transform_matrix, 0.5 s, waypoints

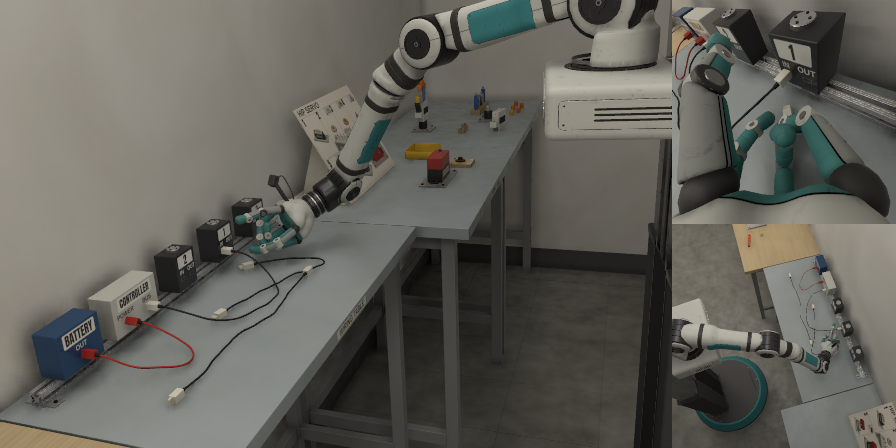R 779 -91 48, 68 61 -40, -6 -49 -87, 72, tips 0 -91 147, -13 4 122, 12 16 147, 13 -17 92, -19 -6 146. Base. Camera 179 1300 610, 27 -91 -33, -96 -26 -7
matrix: 0.728 -0.063 0.682 0.779 -0.617 -0.494 0.613 -0.091 0.298 -0.867 -0.398 0.048; gripper: 0.072; thumb: 0.000 -0.091 0.147; index: -0.013 0.004 0.122; middle: 0.012 0.016 0.147; ring: 0.013 -0.017 0.092; little: -0.019 -0.006 0.146
base: 0.000 0.000 0.000

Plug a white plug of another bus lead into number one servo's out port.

matrix: 0.770 0.075 0.634 0.778 -0.406 -0.709 0.577 -0.089 0.493 -0.701 -0.515 0.038; index: -0.014 0.004 0.121; middle: 0.011 0.017 0.147; ring: 0.013 -0.017 0.093
